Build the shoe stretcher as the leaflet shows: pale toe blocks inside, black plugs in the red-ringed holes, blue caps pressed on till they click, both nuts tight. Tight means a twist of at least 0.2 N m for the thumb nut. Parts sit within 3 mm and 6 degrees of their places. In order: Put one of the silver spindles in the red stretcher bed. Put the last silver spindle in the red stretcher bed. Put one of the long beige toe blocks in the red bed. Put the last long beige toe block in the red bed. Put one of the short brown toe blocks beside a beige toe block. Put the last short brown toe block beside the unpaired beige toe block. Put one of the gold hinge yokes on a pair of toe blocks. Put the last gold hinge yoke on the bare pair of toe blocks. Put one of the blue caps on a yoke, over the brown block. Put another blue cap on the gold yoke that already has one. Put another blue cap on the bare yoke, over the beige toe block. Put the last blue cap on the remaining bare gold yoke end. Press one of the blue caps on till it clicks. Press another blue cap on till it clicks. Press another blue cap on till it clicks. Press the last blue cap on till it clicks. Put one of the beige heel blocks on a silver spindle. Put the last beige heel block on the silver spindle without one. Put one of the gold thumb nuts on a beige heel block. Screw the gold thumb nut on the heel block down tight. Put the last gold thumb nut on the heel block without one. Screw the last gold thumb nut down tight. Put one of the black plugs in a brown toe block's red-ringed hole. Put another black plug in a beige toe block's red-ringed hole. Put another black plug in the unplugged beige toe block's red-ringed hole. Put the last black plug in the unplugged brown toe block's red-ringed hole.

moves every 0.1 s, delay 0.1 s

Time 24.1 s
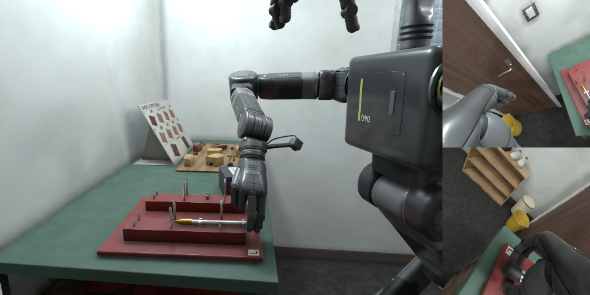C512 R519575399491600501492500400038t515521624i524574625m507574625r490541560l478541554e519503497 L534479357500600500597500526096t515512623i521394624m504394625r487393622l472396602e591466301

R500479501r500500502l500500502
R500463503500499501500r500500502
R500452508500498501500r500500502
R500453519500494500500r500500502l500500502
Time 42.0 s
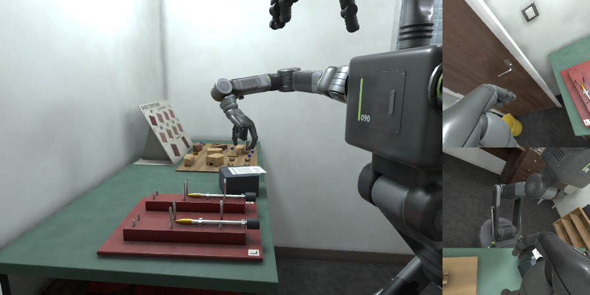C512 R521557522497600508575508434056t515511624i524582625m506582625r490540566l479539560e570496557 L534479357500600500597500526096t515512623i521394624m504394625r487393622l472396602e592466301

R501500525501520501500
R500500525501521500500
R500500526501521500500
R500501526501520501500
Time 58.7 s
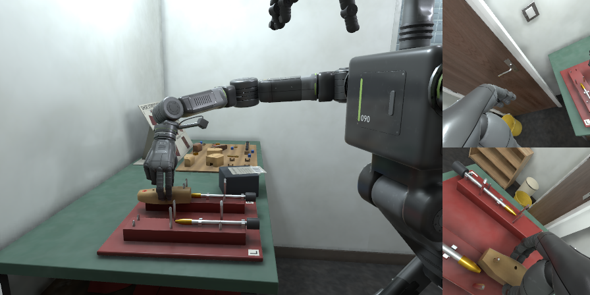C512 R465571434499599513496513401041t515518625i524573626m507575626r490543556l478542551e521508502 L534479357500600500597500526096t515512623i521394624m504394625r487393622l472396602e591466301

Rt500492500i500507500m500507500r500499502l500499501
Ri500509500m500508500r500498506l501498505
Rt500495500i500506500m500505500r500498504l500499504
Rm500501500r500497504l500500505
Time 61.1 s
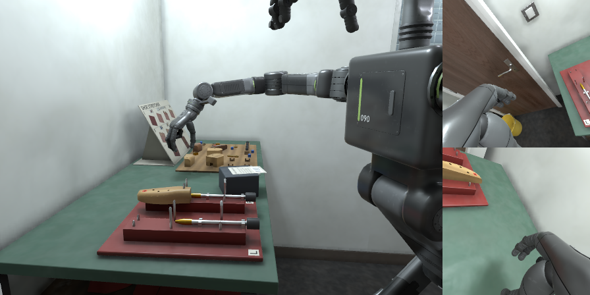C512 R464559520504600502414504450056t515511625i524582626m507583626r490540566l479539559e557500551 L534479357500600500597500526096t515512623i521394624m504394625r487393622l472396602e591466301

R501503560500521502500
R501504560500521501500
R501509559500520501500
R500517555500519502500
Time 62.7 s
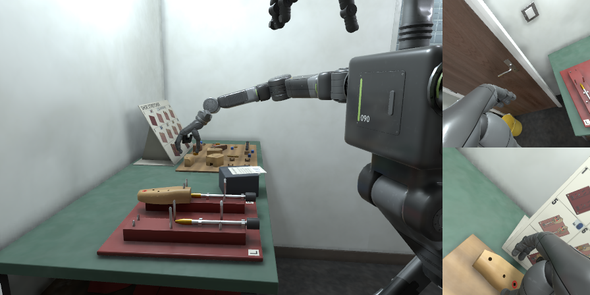C512 R464573563500600500400500498056t515511625i524582626m507583626r490540566l479539559e562504554 L534479357500600500597500526096t515512623i521394624m504394625r487393622l472396602e591466301

hold
R500498499
hold
R500500499
R502509499
R503520499e497503498
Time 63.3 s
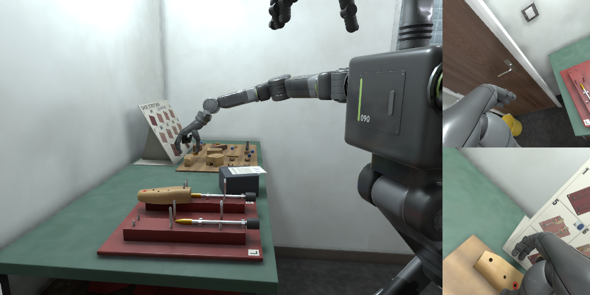C512 R464573562500600500400500498056t515511625i524582626m507583626r490540566l479539559e562504553 L534479357500600500597500526096t515512623i521394624m504394625r487393622l472396602e591466301

R503524500
R501520499
R500512499
hold
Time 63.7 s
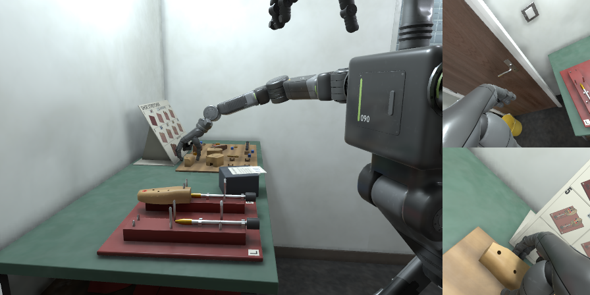C512 R465582562500600499400500498056t515511625i524582626m507583626r490540566l479539559e560506553 L534479357500600500597500526096t515512623i521394624m504394625r487393622l472396602e591466301

hold
R501498499
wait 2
Rt500502500i500498500m500497500
Rt500504500i500495500m500494500
Rt500504500
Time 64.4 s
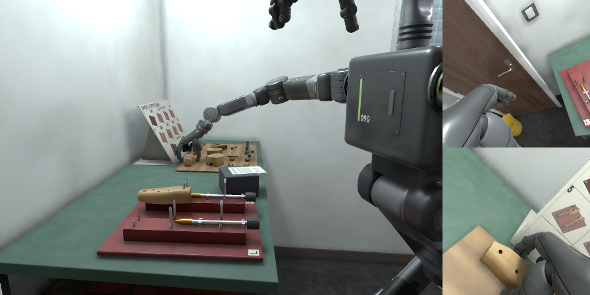C512 R465583562500600500400500498055t515512625i524582626m507582626r490540566l479539559e560507552 L534479357500600500597500526096t515512623i521394624m504394625r487393622l472396602e591466301

Rt500504500i500495500m500494500
Rt500504500i500494500m500494500
Rt500504500i500494500m500494500
Rt500504500i500494500m500499500
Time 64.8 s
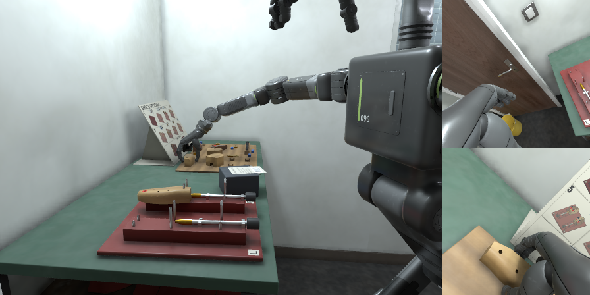C512 R465583562500600500400500498044t515516625i524575626m507575626r490540566l479539559e560507552 L534479357500600500597500526096t515512623i521394624m504394625r487393622l472396602e591466301

Rt500500499i500498500m500498500
Rt501513497i499493498m499493497r500500499
Rt502528493i498487496m499486495r500500497l500500498
Rt504539487i498481494m499482492l501500497
Rm499483494r500500497
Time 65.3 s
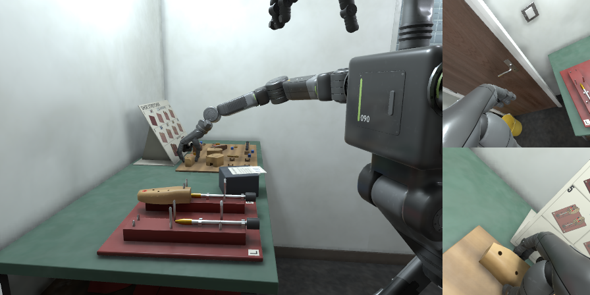C512 R465583563500600500400500498038t515518624i524571625m506571625r490540565l479539559e560507552 L534479357500600500597500526096t515512623i521394624m504394625r487393622l472396602e591466301

R500496499t504538487i498481495m499481493r500500497l501501498
R500493499l501500498
R501489499m500481493r500500497l500500498
R501478499
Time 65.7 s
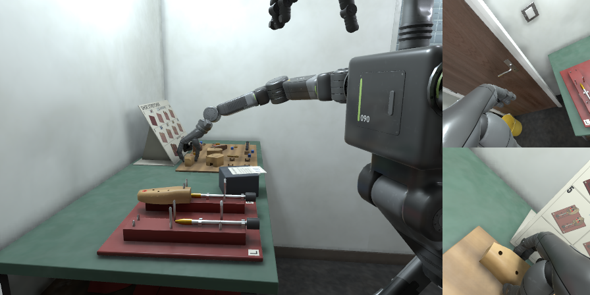C512 R464582562500600500400500498036t515520624i524571625m506571625r490540561l479540555e560507552 L534479357500600500597500526096t515512623i521394624m504394625r487393622l472396602e592466301

R501466499t503538487r500501497l500500498
R500453496
R501447493500498500500r500501498l500501498
R500450479500494500500
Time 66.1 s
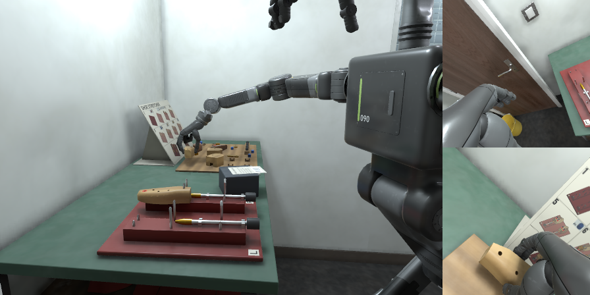C512 R465571562500600500400500498036t515520624i524571625m507571625r490541558l479540553e563503554 L534479357500600500597500526096t515512623i521394624m504394625r487393622l472396602e592466301

R500458464500490500500
R499474450500487500500r499501499l500501499e500491501
R499486444500485500500
R499495441500484500500
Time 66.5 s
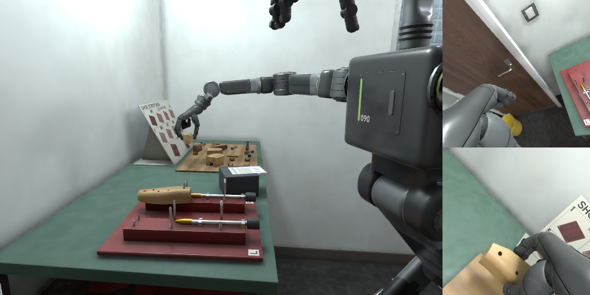C512 R464555550500600500401500487036t515520624i524571625m507571625r490541557l478541552e566500555 L534479357500600500597500526096t515512623i521394624m504394625r487393622l472396602e592466301

R500499440500483500500r500502499
R500500440500483500500
R500499441500484500500
R499499440500484500500
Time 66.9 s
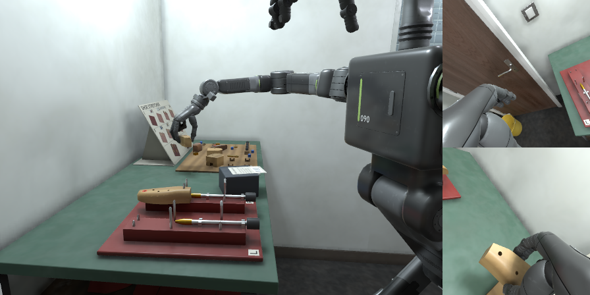C512 R464554527500600500406500465036t515520624i524571625m507571625r490543556l478541551e562499554 L534479357500600500597500526096t515512623i521394624m504394625r487393622l472396602e591466301

R499499440500483500500e480495488
R500499440500483500500
R500498441500484500500
R500500440500484499500
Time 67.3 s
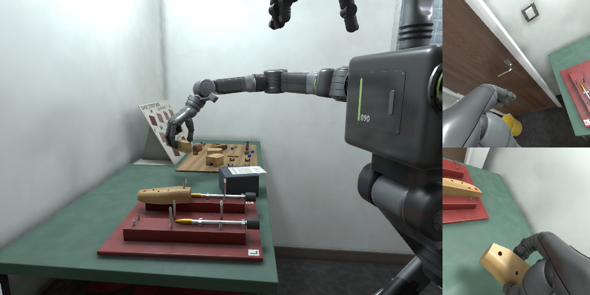C512 R464554504499600500417500445036t515520624i524571625m507571625r490543556l478541551e554498549 L534479357500600500597500526096t515512623i521394624m504394625r487393622l472396602e592466301

R499499441500484500500e472498478
R499499440500483500500e471498475
R500499441499483500500e474499475
R500499441499484500500e473501472
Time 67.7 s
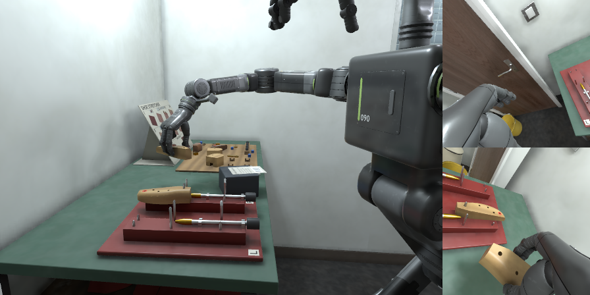C512 R464554480500600501431501427036t515520624i524571625m507571625r490543556l478541551e544497540 L534479357500600500597500526096t515512623i521394624m504394625r487393622l472396602e592466301

R500499441500484500500e472501468
R500500441500484500500e472504465
R500499440500483501500e473505462
R500499441499484501500e475504460
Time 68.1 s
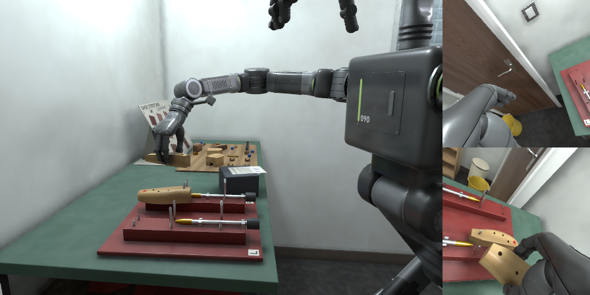C512 R464555457500600501449501414036t515520624i524571625m507571625r490543556l478541551e533498528 L534479357500600500597500526096t515512623i521394624m504394625r487393622l472396602e591466301

R500498441499484500500e477503456
R500499441500484500500
R500499441500483501500t505538486i498481494
R500502442500483501500
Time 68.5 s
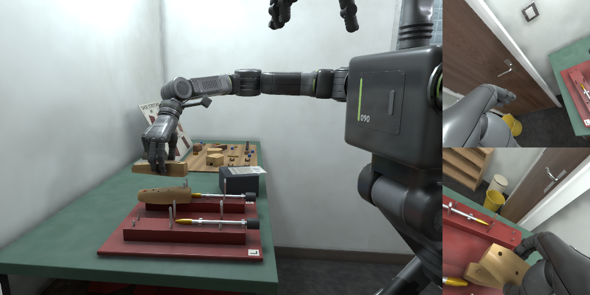C512 R463555433500600500470500405036t515520624i524571625m507571625r490543556l478541551e523499510 L534479357500600500597500526096t515512623i521394624m504394625r487393622l472396602e592466301

R500503445500484500500
R501507456500488500500e492508452
R501511471499492501500e495507466
R501509487
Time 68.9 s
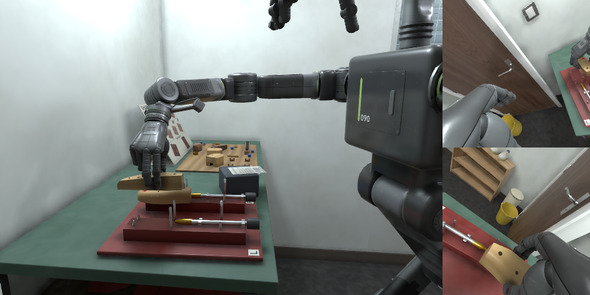C512 R463557411500600501491501400036t515520624i524571625m507571625r490543556l478541551e518504489 L534479357500600500597500526096t515512623i521394624m504394625r487393622l472396602e592466301

R501503496
R501499501500500500500
hold
hold
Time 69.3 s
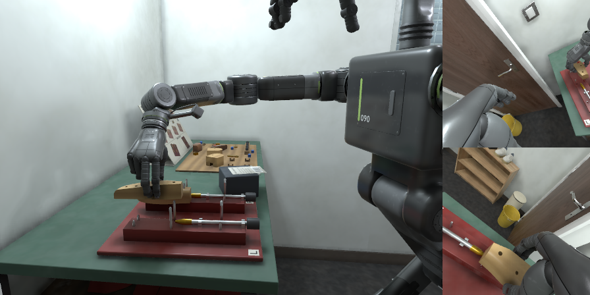C512 R463559408500600500494500400036t515520624i524571625m507571625r490543556l478541551e518505485 L534479357500600500597500526096t515512623i521394624m504394625r487393622l472396602e591466301

R500499501500501501500
R500500501500502501500
R500501501500503501500
R501501501
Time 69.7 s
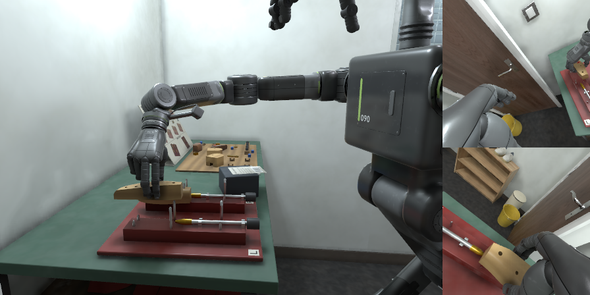C512 R463560408499600501493501400036t515520624i524571625m507571625r490543556l478541551e518505485 L534479357500600500597500526096t515512623i521394624m504394625r487393622l472396602e592466301

R501502501
R501502501
R501502501
R501501501
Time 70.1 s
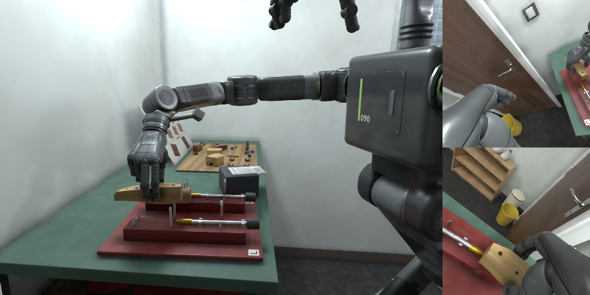C512 R463561408499600501491500400036t515520624i524571625m507571625r490543556l478541551e518505485 L534479357500600500597500526096t515512623i521394624m504394625r487393622l472396602e592466301

R501502501
R501503501
R501505501
R501505501
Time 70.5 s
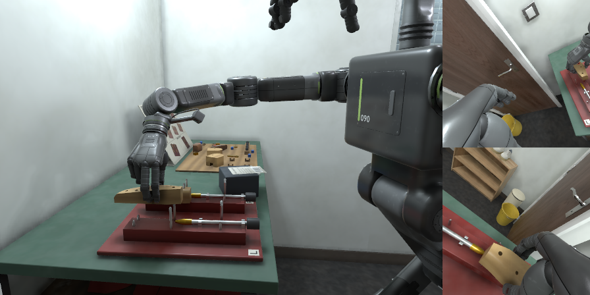C512 R463562407499600501491501400036t515520624i524571625m507571625r490543556l478541551e518506485 L534479357500600500597500526096t515512623i521394624m504394625r487393622l472396602e592466301

R501505501
R501505501
R501505501
R501504501
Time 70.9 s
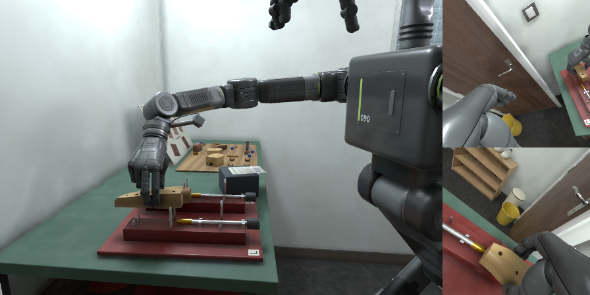C512 R463565407499600501491501400036t515520624i524571625m507571625r490543556l478541551e518508485 L534479357500600500597500526096t515512623i521394624m504394625r487393622l472396602e592466301

R501504501
R501505501
R501505501
R501505501
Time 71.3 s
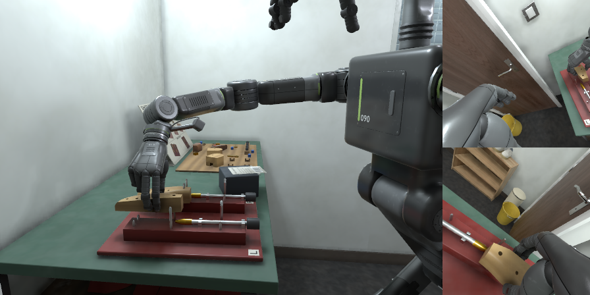C512 R463567407499600501491501400036t515520624i524571625m507571625r490543556l478541551e518509485 L534479357500600500597500526096t515512623i521394624m504394625r487393622l472396602e592466301

R501504501
R500503501
R500502501
R501501501
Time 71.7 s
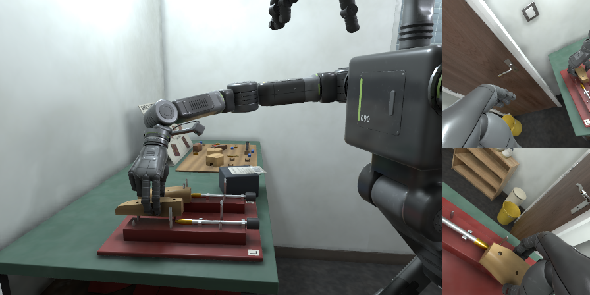C512 R463570407499600501491500400036t515520624i524571625m507571625r490543556l478541551e518511484 L534479357500600500597500526096t515512623i521394624m504394625r487393622l472396602e592466301

R501502501
R501503501
R501505501
R501505501
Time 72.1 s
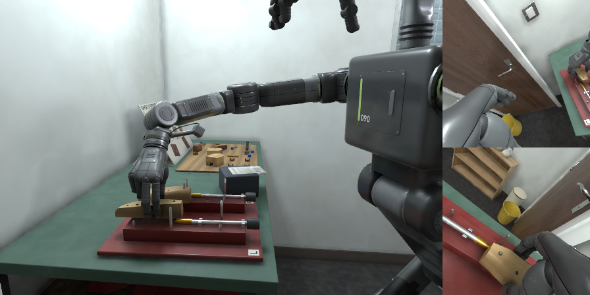C512 R463571407499600501491501400036t515520624i524571625m507571625r490543556l478541551e518511484 L534479357500600500597500526096t515512623i521394624m504394625r487393622l472396602e592466301

R501505501m499482494
R501503501
R501501501
R501500501
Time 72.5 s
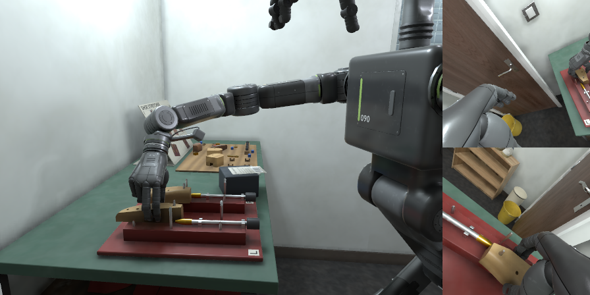C512 R463574407499600501491501400036t515520624i524571625m507571625r490543556l478541551e519513484 L534479357500600500597500526096t515512623i521394624m504394625r487393622l472396602e592466301

R501500501
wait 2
Rt503522495i498489498m499489497
Rt500502500i500499500m500499500
Rt500499500i500501500m500501500
Rt500499500i500501500m500502500
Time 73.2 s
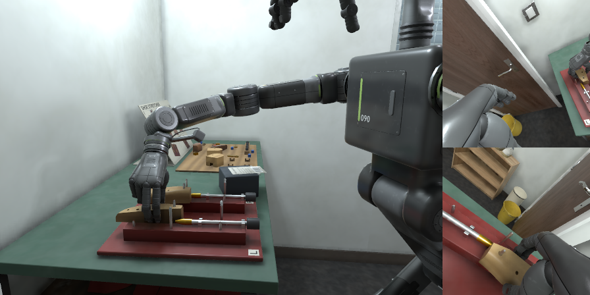C512 R463574407499600500491500400038t515519624i524571626m507572626r490543556l478541551e519513484 L534479357500600500597500526096t515512623i521394624m504394625r487393622l472396602e592466301

Rt500499500i500502500m500502500
Rt500498500i500502500m500502500
Rt500494500i500508500m500507500r500499502l500499502
Rt500493500i500509500m500508500r500498506l500499503
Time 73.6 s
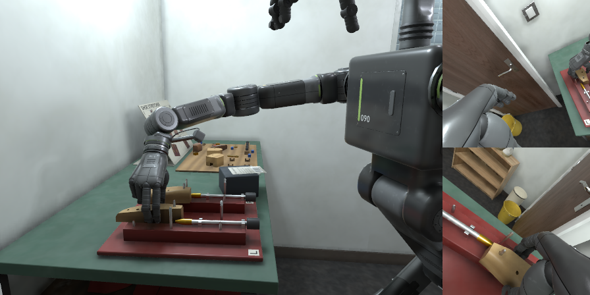C512 R463574407499600501491501400043t515516624i524574626m507575626r490543556l478541551e519513484 L534479357500600500597500526096t515512623i521394624m504394625r487393622l472396602e592466301

Rt500495500i500507500r500499504l501497504
Rt500498500r500498506l501499505
Rr500499505
Rt500501500
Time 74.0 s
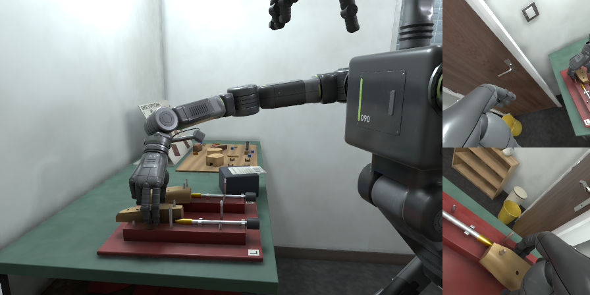C512 R463574407499600501491501400057t515510624i524582626m507582626r490541562l479539556e519513484 L534479357500600500597500526096t515512623i521394624m504394625r487393622l472396602e592466301

R500494501l500500502
R500482501r500500501
R500468501e498481504
R501457501e498474505
